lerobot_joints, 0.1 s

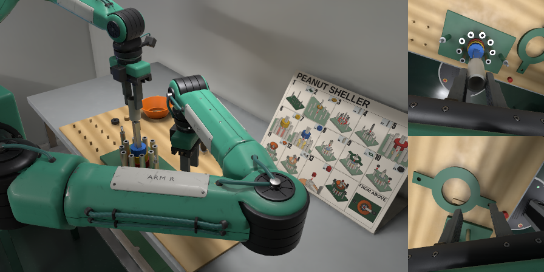R joints 88 59 -86 124 -90 93 -46, 473 -256 141, 0 0 -100, -93 -36 0, 45. L joints 119 13 -106 103 117 -76 83, 487 -34 239, 0 0 -100, 1 -100 0, 30. Torso joints 627. Camera -71 -777 723, 63 55 -54, 66 -75 1
{"right_j1.pos": 88.2, "right_j2.pos": 58.5, "right_j3.pos": -85.6, "right_j4.pos": 123.8, "right_j5.pos": -89.6, "right_j6.pos": 93.0, "right_j7.pos": -46.0, "right_grip.pos": 41, "left_j1.pos": 119.5, "left_j2.pos": 13.4, "left_j3.pos": -105.9, "left_j4.pos": 102.9, "left_j5.pos": 116.6, "left_j6.pos": -76.3, "left_j7.pos": 82.5, "left_grip.pos": 27, "t1.pos": 627.5}

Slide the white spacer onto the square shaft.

{"right_j1.pos": 88.2, "right_j2.pos": 58.5, "right_j3.pos": -85.6, "right_j4.pos": 123.8, "right_j5.pos": -89.6, "right_j6.pos": 93.1, "right_j7.pos": -46.0, "right_grip.pos": 41, "left_j1.pos": 119.3, "left_j2.pos": 13.4, "left_j3.pos": -106.1, "left_j4.pos": 103.0, "left_j5.pos": 116.3, "left_j6.pos": -76.1, "left_j7.pos": 82.7, "left_grip.pos": 23, "t1.pos": 627.5}
